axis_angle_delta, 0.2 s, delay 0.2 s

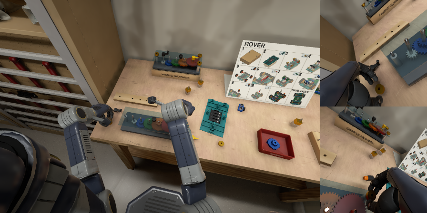R 475 6 84, 1 0 -100, 95 -30 1, 17, tips 14 29 124, 24 61 125, 6 61 125, -10 43 56, -22 42 51. L 412 346 34, 0 0 -100, -100 1 0, 34, tips 15 -23 125, 24 -71 125, 6 -72 126, -10 -40 66, -21 -39 60. Base. Head 12 55. Camera 102 16 685, 56 12 -82, 21 -98 0

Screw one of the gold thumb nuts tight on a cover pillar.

right position: 0.0 0.1 -0.1; rotation: 0.01 0.01 -1.00 38.5; gripper: 0.1; thumb: 0.5 1.9 -0.6; index: -0.2 -1.0 -0.3; middle: 0.0 -0.8 -0.3; ring: 0.0 0.0 0.0; little: 0.0 0.0 0.0
left position: 0.0 0.0 0.0; gripper: 3.4; thumb: 0.0 0.0 0.0; index: 0.0 0.0 0.0; middle: 0.0 0.0 0.0; ring: 0.0 0.0 0.0; little: 0.0 0.0 0.0
base: 0.0 0.0 0.0
head: -0.1 -0.1
